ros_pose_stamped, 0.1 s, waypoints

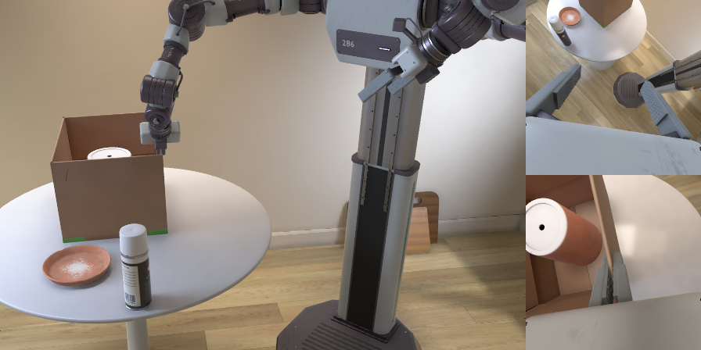R 379 -528 228, -40 -42 -82, -73 69 0, 4. L 406 159 561, -7 -69 -72, -98 16 -6, 104. Camera 1520 605 905, -75 -50 -42, -56 83 3
right_pose: {position: {x: 0.3789, y: -0.5284, z: 0.2277}, orientation: {x: 0.377, y: -0.876, z: 0.118, w: 0.277}}
right_gripper: {position: 0.0043}
left_pose: {position: {x: 0.4065, y: 0.1595, z: 0.5608}, orientation: {x: 0.592, y: -0.716, z: 0.260, w: 0.265}}
left_gripper: {position: 0.1040}

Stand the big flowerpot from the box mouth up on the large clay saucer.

right_pose: {position: {x: 0.3629, y: -0.5063, z: 0.2284}, orientation: {x: 0.369, y: -0.879, z: 0.116, w: 0.278}}
right_gripper: {position: 0.0013}
left_pose: {position: {x: 0.4058, y: 0.1610, z: 0.5608}, orientation: {x: 0.586, y: -0.717, z: 0.266, w: 0.268}}
